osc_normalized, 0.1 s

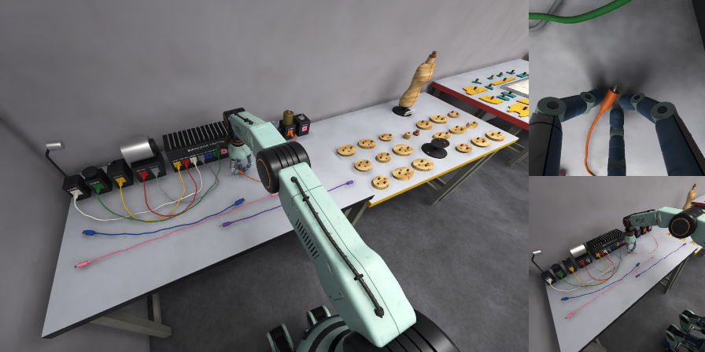R 678 44 17, 0 0 -100, 50 -86 0, 17, tips 0 -26 146, 10 6 147, -10 6 146. Base. Camera 47 181 681, 62 -24 -75, -37 -93 0

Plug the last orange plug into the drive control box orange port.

[0.000, 0.000, 0.000, 0.000, 0.000, 0.000, 0.75, 0.000, 0.000, 0.000, 0.000, 0.000, 0.000, 0.000, 0.000, 0.000, 0.000, 0.000, 0.000]
